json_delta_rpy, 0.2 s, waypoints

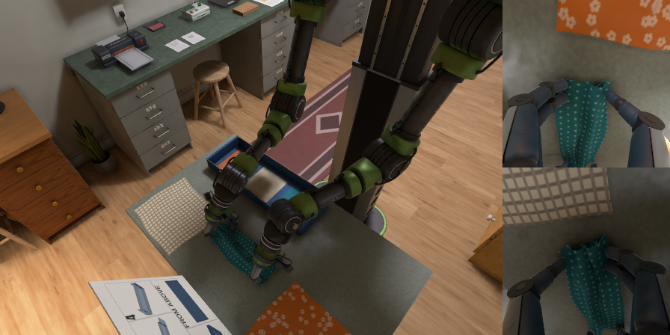R 631 -118 27, 6 0 -100, -99 10 -6, 56, tips 0 -37 146, 12 36 147, -12 36 146. L 626 89 28, 6 0 -100, 100 2 6, 55, tips 0 37 146, 12 -35 147, -12 -35 147. Base. Camera 866 350 950, -41 -49 -77, -71 70 -7

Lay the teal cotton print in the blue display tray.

{"right": {"position": {"x": 4.5, "y": -0.9, "z": 0.1}, "rotation": {"roll": -0.3, "pitch": -2.4, "yaw": 0.0}, "grip": 0.48, "thumb": {"thumb_x": 0.0, "thumb_y": -2.0, "thumb_z": -0.3}, "index": {"index_x": 0.0, "index_y": 2.6, "index_z": -0.1}, "middle": {"middle_x": 0.0, "middle_y": 2.6, "middle_z": -0.3}}, "left": {"position": {"x": 6.4, "y": 0.5, "z": 0.6}, "rotation": {"roll": 0.0, "pitch": -2.4, "yaw": 0.0}, "grip": 0.48, "thumb": {"thumb_x": 0.0, "thumb_y": 2.2, "thumb_z": -0.1}, "index": {"index_x": 0.0, "index_y": -2.7, "index_z": -0.1}, "middle": {"middle_x": 0.0, "middle_y": -2.8, "middle_z": -0.1}}, "base": {"forward": 0.2, "left": 0.0, "turn_left": 0.0}}
